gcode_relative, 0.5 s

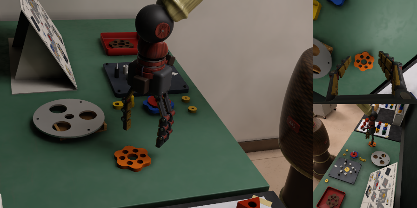R 714 86 70, 0 0 -100, -66 75 0, 90. Camera 1029 952 693, -31 -80 -51, -95 31 9

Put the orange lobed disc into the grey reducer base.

G91 G1 X-0.5 Y0.7 Z-6.2
